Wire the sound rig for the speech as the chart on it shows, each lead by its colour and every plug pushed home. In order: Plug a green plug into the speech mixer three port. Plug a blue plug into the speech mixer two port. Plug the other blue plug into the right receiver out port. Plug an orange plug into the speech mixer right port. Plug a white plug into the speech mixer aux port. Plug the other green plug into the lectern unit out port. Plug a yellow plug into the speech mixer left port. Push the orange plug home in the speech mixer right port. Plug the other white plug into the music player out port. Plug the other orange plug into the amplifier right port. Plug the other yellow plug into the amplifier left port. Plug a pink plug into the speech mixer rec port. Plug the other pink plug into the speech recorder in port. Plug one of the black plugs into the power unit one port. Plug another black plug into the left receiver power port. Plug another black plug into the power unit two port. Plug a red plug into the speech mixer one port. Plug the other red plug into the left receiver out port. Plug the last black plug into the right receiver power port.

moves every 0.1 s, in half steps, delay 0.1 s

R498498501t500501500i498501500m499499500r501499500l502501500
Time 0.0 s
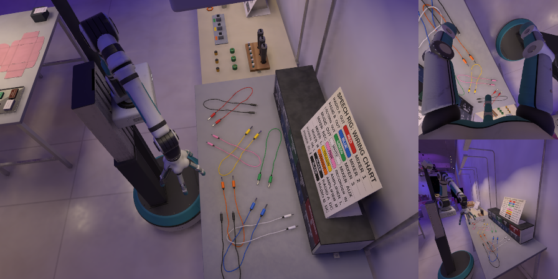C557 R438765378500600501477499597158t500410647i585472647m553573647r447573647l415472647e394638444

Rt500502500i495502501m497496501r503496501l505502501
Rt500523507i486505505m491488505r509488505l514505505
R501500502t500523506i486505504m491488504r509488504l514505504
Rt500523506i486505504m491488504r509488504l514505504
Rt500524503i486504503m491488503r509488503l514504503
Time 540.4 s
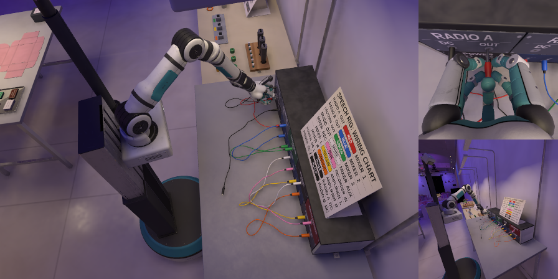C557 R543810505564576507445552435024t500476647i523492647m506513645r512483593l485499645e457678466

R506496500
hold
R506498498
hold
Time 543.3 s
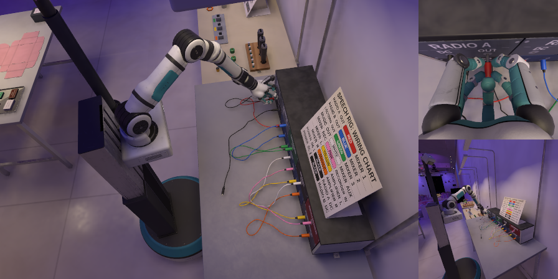C557 R546810506565576502440552439024t500476647i523492647m506513645r512483593l485499645e457680467

hold
hold
hold
Rm504505500l494498500
hold
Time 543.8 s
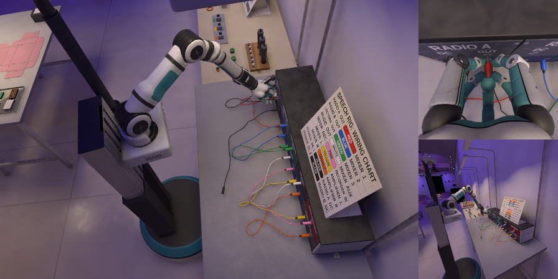C557 R546809506565576501440552439025t500476647i523492647m506514645r512483593l484500645e457680467

hold
Rm504505500l495497500
Rm504502501l497496501
Rl499496502
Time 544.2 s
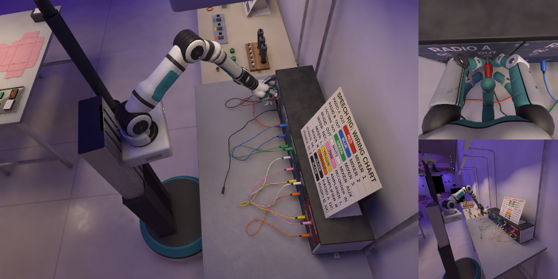C557 R546809506565576501440552439029t500476647i523492647m510520645r512483593l478496645e457680467

Rm502499502
Rm501499501l501498501
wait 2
R485506495501498497500l501500500
R469512493501496497500
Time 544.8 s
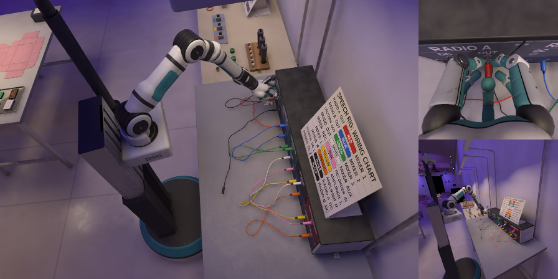C557 R546809506565576502440552439030t500475647i523492647m513519646r512483593l478493647e457680467

R463514494501494497500
R468510496
R481506497500498500500
hold
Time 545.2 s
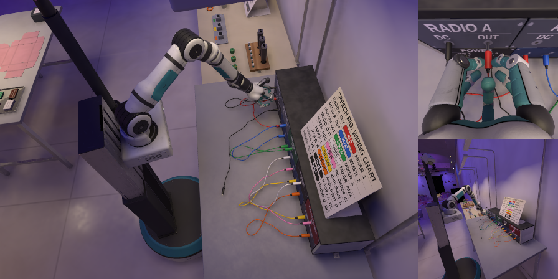C557 R539813505566575504444554437030t500475647i523492647m513519646r512483593l479493647e456679468

hold
hold
Rm497495500l506502500
Rm496493498l509503497
Rm495492498l509503497
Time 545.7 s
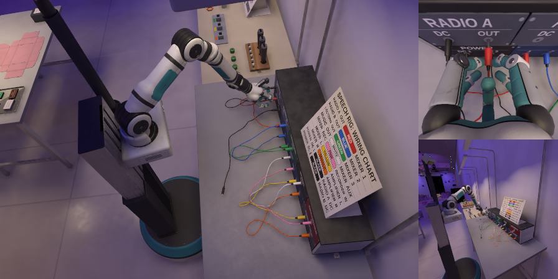C557 R539813505566575504444553437028t500475647i523492647m512517646r512483593l481494647e456679468

Rm494492496l510503495
Rm494492496l509503496
Rm494492496l509503496
Rm495492496l509503496
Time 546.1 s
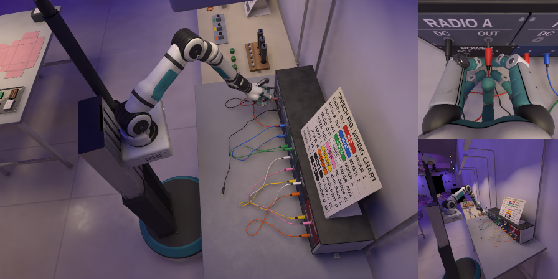C557 R539813505566575504444553437021t500476647i523492647m506508643r512483593l492497642e456679468

Rm495492495l509503495
Rm494492495
Rm493492494l509504494
Rl509504494
Rm493492494
R501496497
R506492498
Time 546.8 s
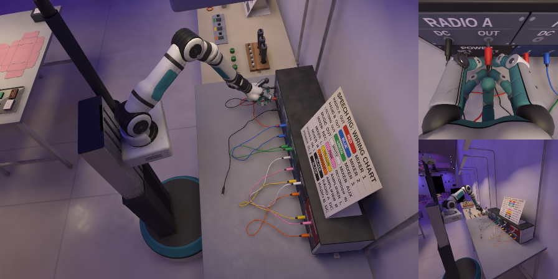C557 R539813505566575504443553437020t500476647i523492647m506506643r512483593l493496642e456679468

R514488498
R519490499
R521494498m493491493l510505493
R523496499m493490492
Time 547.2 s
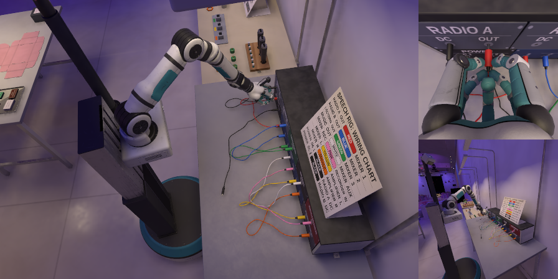C557 R541812506566575504443553437020t500476647i523492647m504508643r512483593l492498643e457679468

R526496500
R526496500m495488492l512501493
R526496500
R523496499
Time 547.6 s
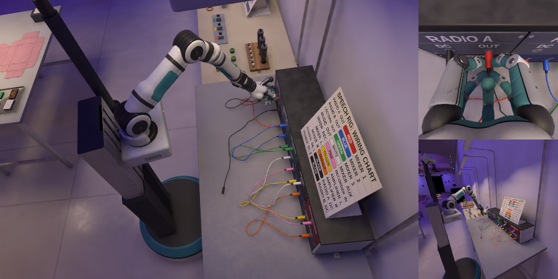C557 R545812506566575504443553437021t500476647i523492647m503509643r512483593l491500643e458681467

R521496498
R521496498
R517496499
R506496498
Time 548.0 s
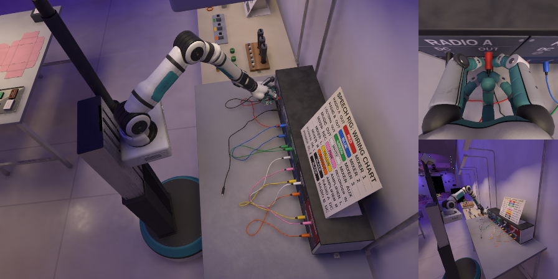C557 R545812506565576504443553437022t500476647i523492647m503511643r512483593l490501643e458681467

R495498498
R495498498
hold
Rl511503493
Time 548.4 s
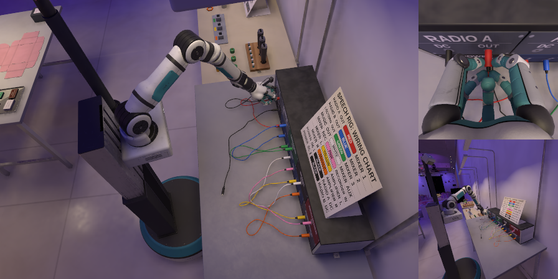C557 R544812506566575504443553437020t500476647i523492647m505508643r512483593l492498642e458681467

Rm493490492
Rm503505500l494498500
hold
Rm504505500
Rm506506502l492497502
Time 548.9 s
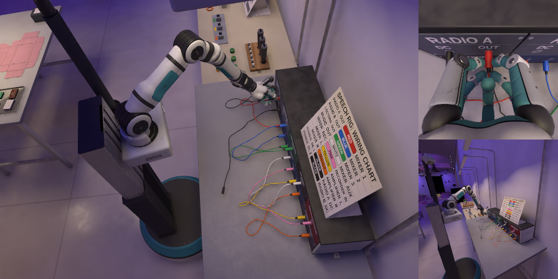C557 R545812506566575504443553437024t500476647i523492647m507512643r512483593l487497642e458681467

Rm504504503l494498503
Rm503502503l497498503
Rm501500502l500499502
Rm500499501l500500502
Rl500500501
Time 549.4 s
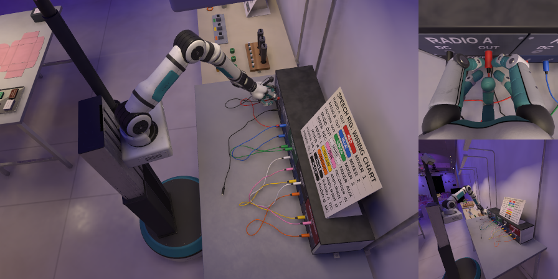C557 R545812506566575504444553437027t500476647i523492647m511515646r512483593l482494646e458681467

Rl500500501
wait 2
R488484496
R472470495
R443464493
R418468491500502500500
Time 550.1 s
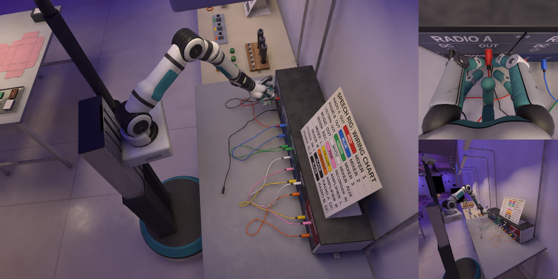C557 R540808505566575504444554437027t500476647i523492647m511515646r512483593l482494647e454674467

R404474484500510500500
R401484470501520502500
R410490446499532503500
R425496423499544503500
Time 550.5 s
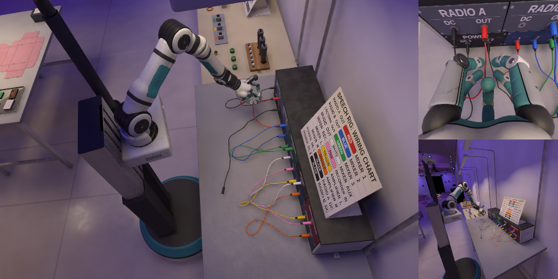C557 R520803501566575498437554444027t500476647i523492647m511515646r512483593l482494647e444665468

R439502411499554503500
R448504402500558504500
R456504399502560504500
R460504395502560504500
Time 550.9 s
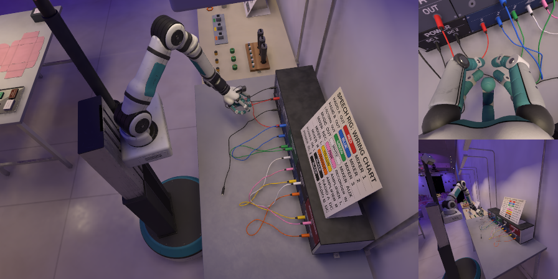C557 R508803483560576476421552468027t500476647i523492647m511515646r512483593l482494647e441663467

R462506394500560504500
R464506394502562504500
R462506394501562502500
R462504394501560502500
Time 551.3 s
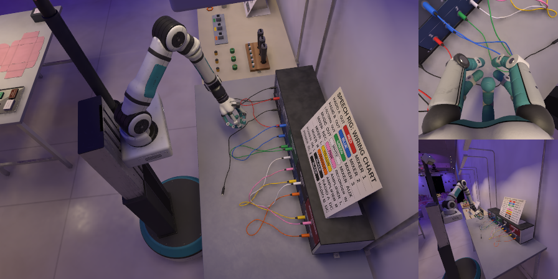C557 R498805457539578452415551513027t500476647i523492647m511515646r512483593l482494647e445661461

R461506397503560503500
R461506397503560503500
R462508399501560502500
R464512398501558502500
